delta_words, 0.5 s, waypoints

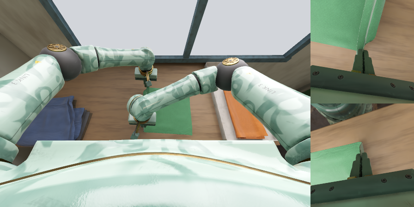R -58 561 154, -4 100 -1, -100 -4 4, 3. L -50 563 397, -4 100 3, -100 -4 4, 2. Base. Head 0 64. Camera 1426, 0 90 44, 100 0 0

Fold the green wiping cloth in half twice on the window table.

R right 43 up 33 near 2 tipnear 1 tipleft 1 close 1 L right 42 up 34 tipaway 1 tipleft 2 close 1
